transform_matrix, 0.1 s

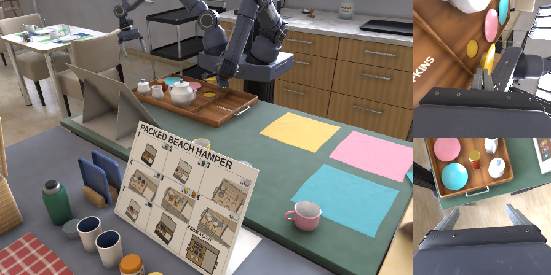R 385 -472 184, 7 42 -90, 98 -18 0, 109. L 334 68 121, -53 -64 -56, -36 -42 83, 3. Base. Camera 1545 1008 711, -66 -56 -51, -63 77 -3
right matrix: 0.160 0.984 0.072 0.385 0.888 -0.176 0.425 -0.472 0.431 -0.004 -0.903 0.184; gripper: 0.109
left matrix: 0.765 -0.364 -0.531 0.334 -0.644 -0.422 -0.638 0.068 0.008 0.831 -0.557 0.121; gripper: 0.003
base: 0.000 0.000 0.000

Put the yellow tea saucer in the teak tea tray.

right matrix: 0.160 0.984 0.072 0.386 0.888 -0.176 0.425 -0.472 0.431 -0.005 -0.902 0.184
left matrix: 0.742 -0.377 -0.554 0.330 -0.670 -0.402 -0.624 0.033 0.012 0.834 -0.551 0.112; gripper: 0.000
